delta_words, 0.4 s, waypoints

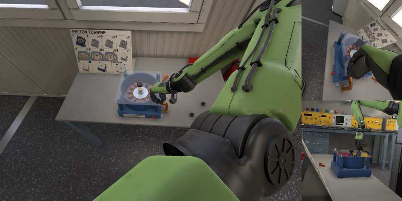R 36 568 364, 0 100 -4, -82 3 57, 17, tips 16 30 124, 24 61 126, 6 62 125, -10 41 58. Base. Head -37 57. Camera 743, 0 84 54, 100 0 0

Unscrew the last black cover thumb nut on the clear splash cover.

R down 2 away 1 tipaway 3 ccw 17 close 15t500520493i497486495m500491497r499501499 B500500500
